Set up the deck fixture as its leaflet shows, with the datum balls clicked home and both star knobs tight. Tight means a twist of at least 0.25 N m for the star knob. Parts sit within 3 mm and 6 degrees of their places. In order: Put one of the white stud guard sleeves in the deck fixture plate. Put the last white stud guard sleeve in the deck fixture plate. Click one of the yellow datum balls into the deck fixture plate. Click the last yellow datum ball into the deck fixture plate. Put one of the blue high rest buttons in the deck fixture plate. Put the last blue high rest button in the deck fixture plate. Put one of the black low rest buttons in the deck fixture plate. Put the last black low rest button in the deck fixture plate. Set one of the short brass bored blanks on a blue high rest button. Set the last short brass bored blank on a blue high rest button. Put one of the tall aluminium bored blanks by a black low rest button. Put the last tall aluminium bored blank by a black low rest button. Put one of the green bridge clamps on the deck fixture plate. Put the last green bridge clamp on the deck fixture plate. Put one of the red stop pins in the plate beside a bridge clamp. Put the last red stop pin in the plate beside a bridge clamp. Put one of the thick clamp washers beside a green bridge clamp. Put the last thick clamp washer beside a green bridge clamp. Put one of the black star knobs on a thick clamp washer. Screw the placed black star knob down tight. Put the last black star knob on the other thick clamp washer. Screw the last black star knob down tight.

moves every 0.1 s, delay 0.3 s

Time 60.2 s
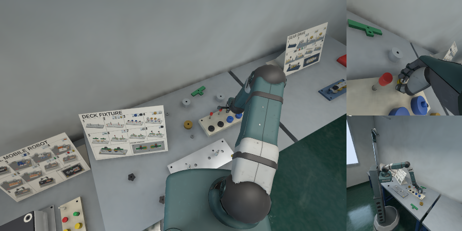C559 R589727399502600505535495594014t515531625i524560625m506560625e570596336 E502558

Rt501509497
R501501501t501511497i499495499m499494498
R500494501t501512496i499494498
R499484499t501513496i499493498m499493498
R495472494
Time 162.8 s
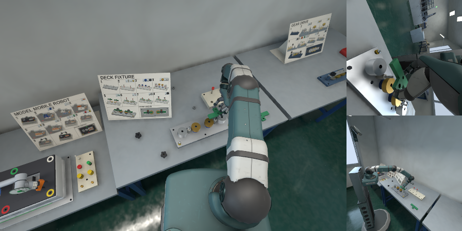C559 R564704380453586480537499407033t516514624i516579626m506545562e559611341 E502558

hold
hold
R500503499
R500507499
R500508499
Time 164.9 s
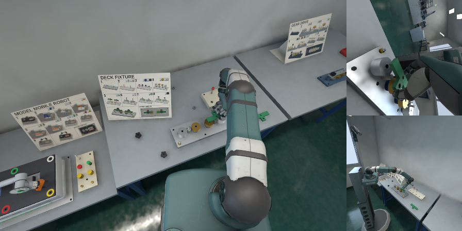C559 R563713380455587481536498407033t516514624i516579626m506545562e558617342 E502558

R500505500501500500500
hold
hold
hold
hold
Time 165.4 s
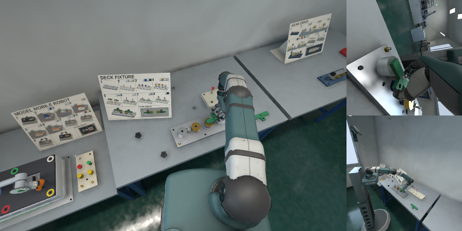C559 R563718380455587481536499407033t515514624i516579626m506545562e558624341 E502558

Rt500509499i500490499
Rt501500500i500499500
R500501500t500498500i500502500
Rt500496500i500504500
Rt500496500i500504500
hold
Rm500499505
Rm500498507
R502495500501500500500t500497500i500503500m500499509
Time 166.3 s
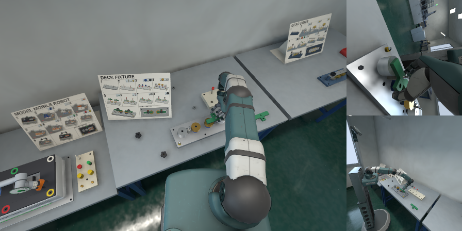C559 R563719380455587481536499407040t515510624i515584626m506545562e558624341 E502558

R506488500503499502500m500500506
R517486500510497505500t500506500i500490500m500501505
R535489500520494509500t500501500i500497500m500500503
R548493500528489510500t500509500i500493500m500500501
R554497500531486508500t500504500i500496500m500500501
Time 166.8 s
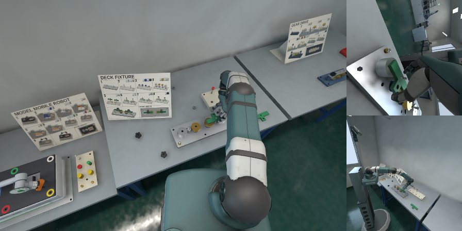C559 R565716380453587484537503407044t515507624i515587626m506543572e559620341 E502558

R554500501532483503500
R553502502531481498500t500503500i500496500
R552503503529479494500t500504500
R552505504527478490500t500504500i500494499m500500499
R553506504526477486500t501513498i501485497m500500497
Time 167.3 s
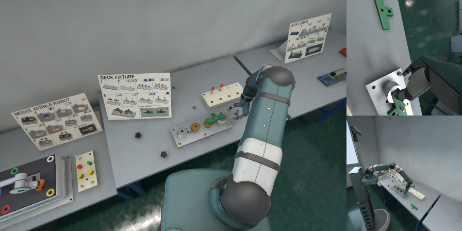C559 R592714381442580515554552434031t515514624i515577626m506544574e575595334 E502558

R552507503523476482500t500501500i500501500m501500500
R553507503521476478500m500500501
R553509503518477475500
R552511503515478473500
R550514502511479471500
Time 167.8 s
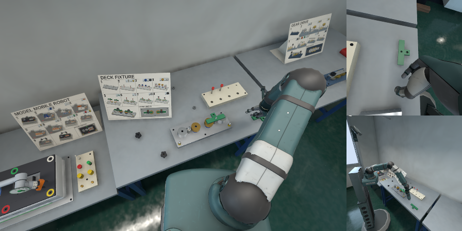C559 R620717383452583529585552491020t515522624i516570625m507543573e588588324 E502558

R542516502508483474500
R529517502505489481500
R516513501503494489500
R506507500502498495500
hold
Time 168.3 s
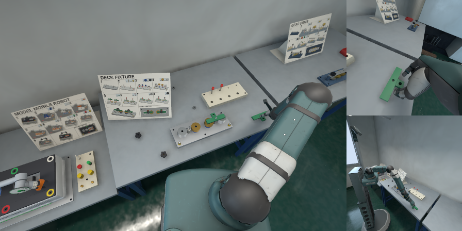C559 R646723384482592534595507532026t515519624i515575626m506544574e597598320 E502558

hold
hold
hold
hold
hold
R500506500
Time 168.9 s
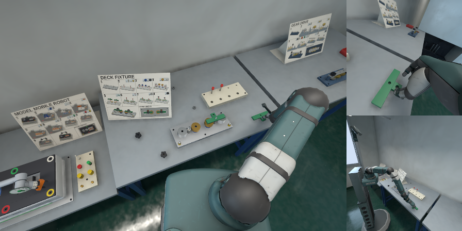C559 R649726384488593535594499535026t515519624i515575626m506544574e599603320 E502558

R499513500
R499518500
R499520500t500506500i500494500
R500516500t500513500i500488500
R500511500i500487500
R500506499t500501500i500497500
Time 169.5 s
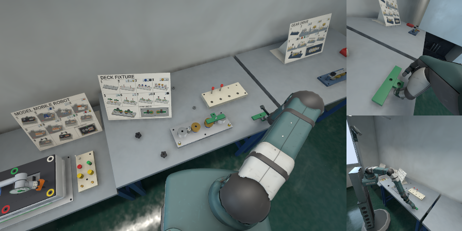C559 R649732384487593535594499535026t515519624i515575626m506544574e599607320 E502558

Rt501506498i501493498m500500499
Rt501512496i502487495m500500497
Rt501517495i503482494
Rm500500497
Ri502484495m500500497
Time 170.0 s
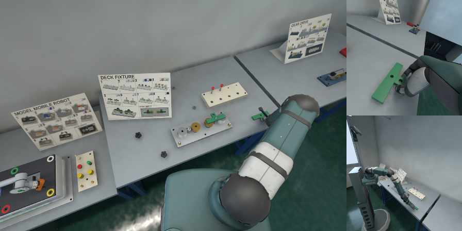C559 R649735385487593535594499535012t516528624i516565625m506544574e599612320 E502558

Rm500500497
Rm500500497
Rt500520494i502481493m500500497
R500501501495494497500t502526491i504475490m500500497
R500501502490487495500t502527490i505474489m500500497
R500501503486482492500t501528490i504473489m500500497
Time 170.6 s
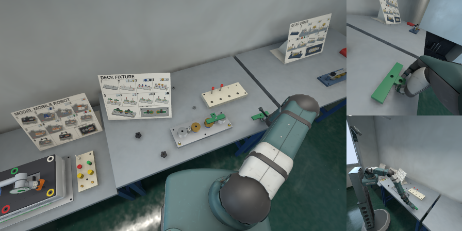C559 R649735385487593535594499535010t516529624i516564625m506544568e599612320 E502558

R499500503485478490500
R498500503485476489500m500501498
R498501503486475488500i497472488
R497501503487474486500
R497501502489474485500t506526490i495472487
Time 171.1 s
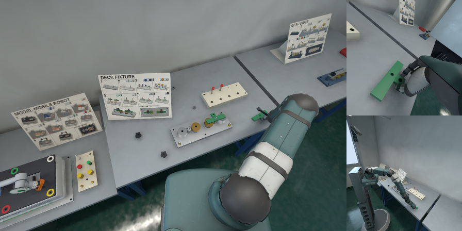C559 R649735385491598515582498557009t518530624i523564626m506544564e599612321 E502558

R497502501490475485500
R497502500491476484500t508525490i501474489
R496503499493476482500
R496503499494477480500t504524491i502476490
R496504498495478479500t502523492i502476491
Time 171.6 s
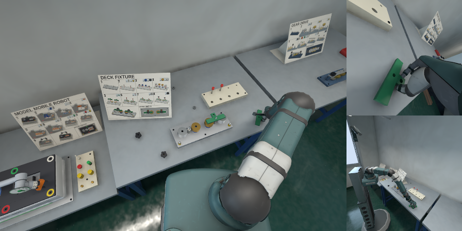C559 R649735385516599493547498588010t514530624i518564625m506545563e597612323 E502558

R496504498497480478500t500522492
R497505498499483480500
R497504499500488483500t500516495i503481494
R498503500500493490500t500505499i501493499
R499503500t501499500i500501500
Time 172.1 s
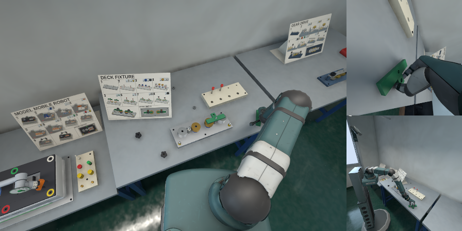C559 R648735385553585497508499600009t519531623i515566625m506545563e595612325 E502558

Rt501497500i500503500
Rt501495500i500504499
Rt500492501i501503499m500499505
Rt499491501m500498507
Rt498491501m500499509
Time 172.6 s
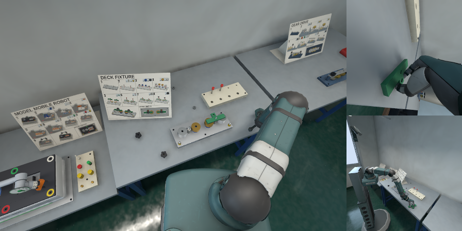C559 R648735385566575503496500600012t518530623i514569626m506545563e594614325 E502558

R500499500501501500500t499490501i500502500m500500506
R500491500503503502500t499492501i500503501m500501504
R500483500505506506500t500492500i500508500m500500502
R500482500513515515500t500485500i500518500
R501485499520524523500m500500501
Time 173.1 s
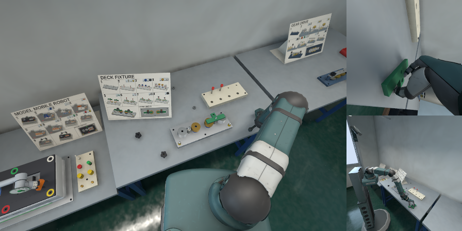C559 R648735385566575503496499600022t515520624i515572625m506543572e594614325 E502558

R501488498525529528500
R501492497527530529500
R501494496528531529500t500499500
R501496496528530530500
R501497496528530530500
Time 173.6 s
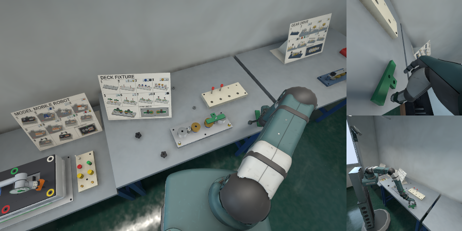C559 R647728385541591509532476592048t515504625i515590625m506543574e595606323 E502558

R500499495529529530500
R499501495529528529500
R499502495528526528500
R500503496523521522500
R500504497516514516500
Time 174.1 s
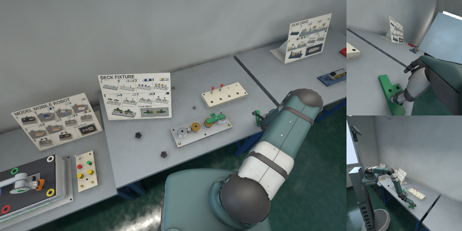C559 R646726384505588547587474541050t515503624i515591625m506544574e598606321 E502558

R500502499509507508500
hold
R500500499500500500500
hold
hold
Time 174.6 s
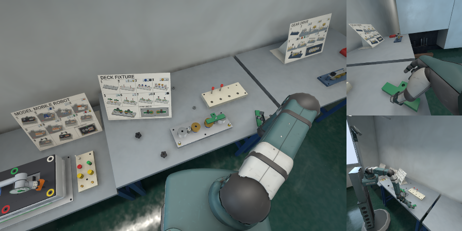C559 R645726384498566575600499504050t515503624i515591625m506544574e599611321 E502558

R500500500500500500500
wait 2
R501497501493495495500
R502494503486488488500
R502494504478481482500
R502494506472475477500t500505500i500493500
R502495506469471475500t500511500i500487500
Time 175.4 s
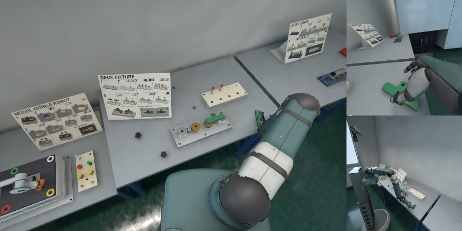C559 R645726384497569573600497507050t515503624i515591625m506544574e599610321 E502558

R501496506469469475500t500511500i500487500
R500498506469467475500t500511500i500495500
R500499506470467475500t500503500i500496500
R500501505472467476500t500502500
R500502505474467478500t500502500i500497500
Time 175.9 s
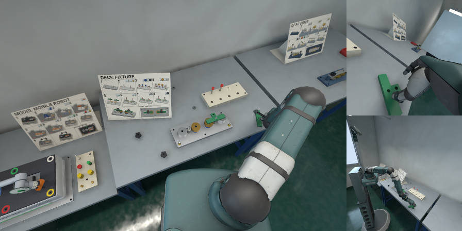C559 R647724385508595531578475558036t515511625i515580625m506544574e597603321 E502558

R499503503479473483500t500501500
R499504502486481488500t501507499i501493499m500500499
R500503501493490494500t500502500i500498500m499500500
Rt500507499i500494499m500500498
Rt499499500i499504500m500500501
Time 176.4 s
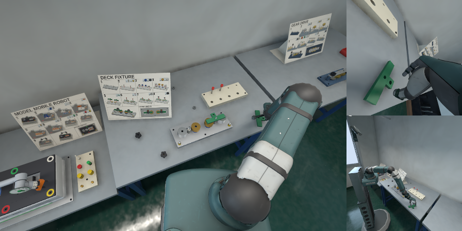C559 R648725386540592496523494597028t515516625i515576625m506544574e595602323 E502558

Rt500498500
R500500500500500500500i500504501
hold
hold
R499506500
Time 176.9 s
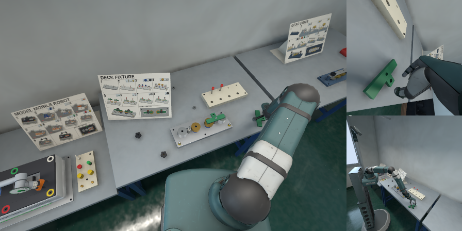C559 R648726386545589494514499599024t515520624i515574625m506543574e594603324 E502558

R499513500
R499517500
R499519500t500507500i500494500
R500516500t500513500i500488500
R500511500i500487500
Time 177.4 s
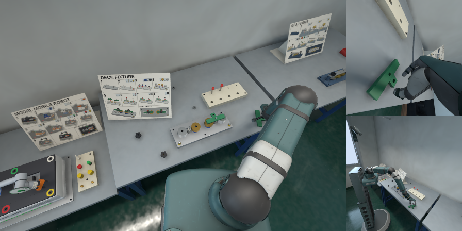C559 R648729386545589494514499599026t515518624i515575626m506543574e594605324 E502558

R500505500t500501500i500497499
Rt501506499i501493498m500500498
Rt502513496i502487495m500500497
Rt502518495i502483495
Rm500500497
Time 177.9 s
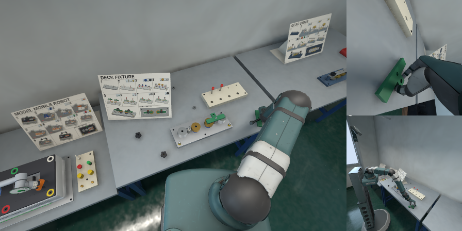C559 R648735386546589494514499599013t515527624i515566626m506544574e595612324 E502558

Rt502517495i502483495m500500497
Rt502514496i502486496m500500497
Rt503516495i503484495m500500497
Rt503520493i503480493m500500497
R499501500500497497500t504526491i505475490m500500497
R498501500499494493500t504527490i505474489m500500497
R497502499499491489500i504473489m500500497
R496505498499489487500t501529489i498473489
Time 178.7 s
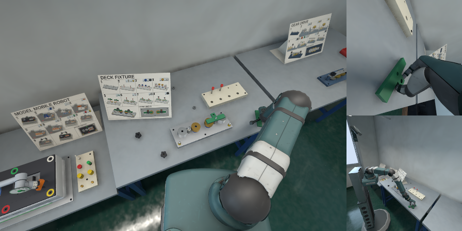C559 R648735386546589494514499599010t515529624i515564625m507544567e595612324 E502558

R498505498499491488500t503529489m500501498
R501502499500493490500t504523493i503480493m500501499
Rt501508498i500493498m500500501
Rt499499500i499501500
Rt499496500i500503500
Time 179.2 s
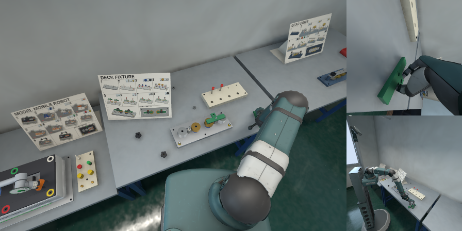C559 R648735386563578502498498600010t515529624i518563625m507544563e594613325 E502558

Rt500495500i501504500
hold
Ri501503500
R500501500i501503500
R500499500t500496500i500507500m500499502
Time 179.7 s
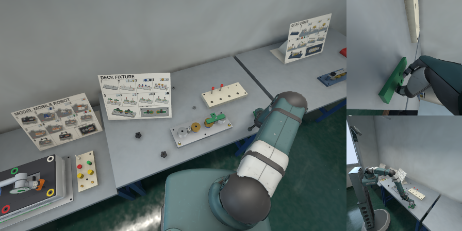C559 R648735386565576504496499600016t515524624i517566625m507544564e594614325 E502558

R500492500501502502500t500497500i499509501m500499505
R501483500505506506500t500494500i498512501m500500506
R501481499513515514500t500484500i498518500m500500506
R501485498520524523500t501483500i499515500m500500505
R502489498525529528500
R502492498526530529500t500494500
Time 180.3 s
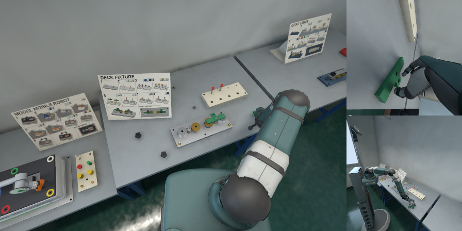C559 R647732386562578503500495600025t515520624i516576626m507543569e594610325 E502558

R501494497527530529500
R501495496528530530500
R500497495529530530500
R500499495529529530500
R500501495529528529500
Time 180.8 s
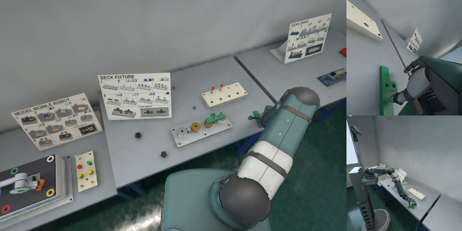C559 R646727385525595521557468576049t515503625i515591626m507543574e596606322 E502558

R499502496528526528500
R499503496523521523500
R499504497516514516500
R500502499508507508500
hold
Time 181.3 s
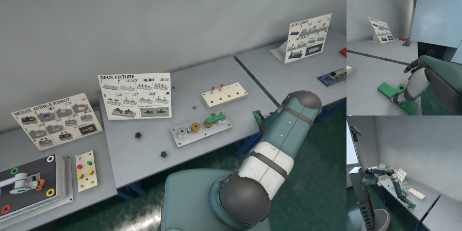C559 R645726385498577564597486519049t515503625i515591626m507543574e598609321 E502558

hold
R500500499500500500500
hold
R500500500
hold
hold
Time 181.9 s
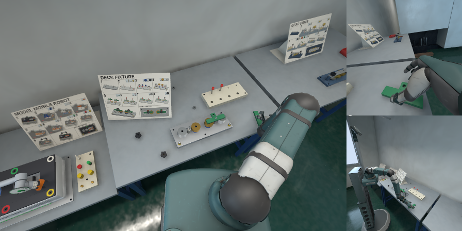C559 R645726384497566575600499504049t515503625i515591626m507543574e599611321 E502558

R499507500
R498513500
R498518500
R499519500t500505500i499495500
R499516500t500511500i499489500
R500511500t500511500i500489500
R500506499t500510500i500489500
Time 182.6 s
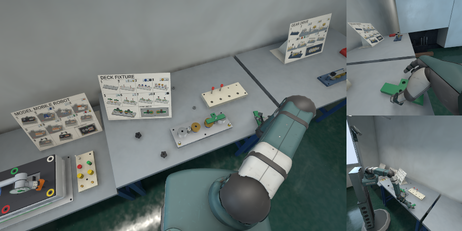C559 R644731384497566575600500504049t515503625i515591626m507543574e599615321 E502558

R500502499499500500500t499508500i500495500
Rt499501500i500496500
Rt499508499i501489499m500500498
Rt500515498i502483497m500500497
Rt499517498i501482497m500500497
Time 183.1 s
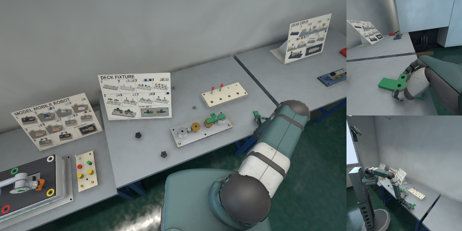C559 R644736385497566575600499505034t516513625i515580626m507543574e599620321 E502558

Rt499519497i501480496m500500497
Rm500500497
R499502500499499500500m500500497
R500501500493496499500m500500497
R500500501486493498500
R500499502480489498500m500500497
R500499503477485497500
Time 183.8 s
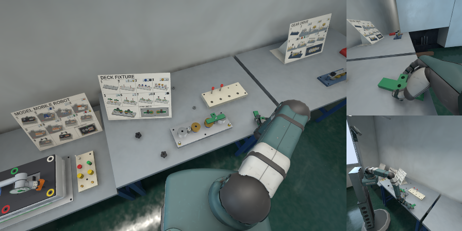C559 R644736385497567574600499506033t517513625i515579625m507543568e599620321 E502558

R500499504477482495500
R500500505479480493500i502481497m500501498
R499500504480479492500
R499500504482478492500
R499500503484478490500t495519497m500501499
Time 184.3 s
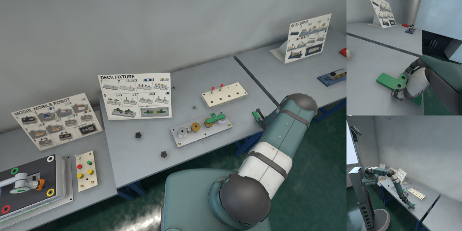C559 R645735385488590542595499531033t518513625i515578625m507543565e598612322 E502558

R499501503485477489500
R498501503486476488500
R498501503488476487500
R497501502490476486500
R497501502490476486500
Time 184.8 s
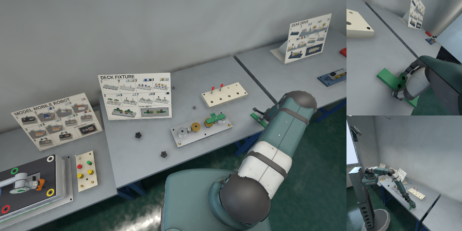C559 R644735385494600508575499567033t518513625i515578625m507545563e597610323 E502558

R497502501491476484500
R497502501493477484500
R497502501495481485500
R498502501498487488500
R499500500500496496500
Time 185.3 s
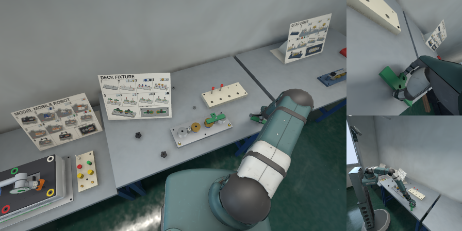C559 R644735386521597492539500592034t516514624i515579625m507545563e595610324 E502558

R501499501502505504500
R502497501503511508500
R502496500504512509500
R502495500504512509500t502519497
R502492500503512509500
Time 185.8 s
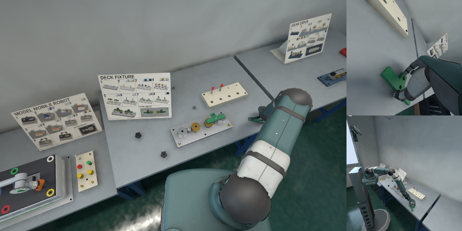C559 R644735386529595492530499595034t514513624i515579625m507545563e594610325 E502558

R497483499502508506500
R490473497501503503500
R475467495500498501500
R462465493500495500500
R453469491500494500500
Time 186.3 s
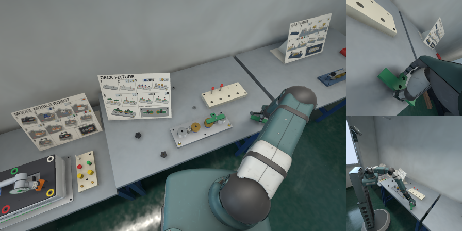C559 R642730385514599494547499588034t515513624i515579625m507545563e594606324 E502558

R449475490500493500500
R447481490499492500500
R445483490499492501500
R445485490499492501500t502519497
R444487490499491500500
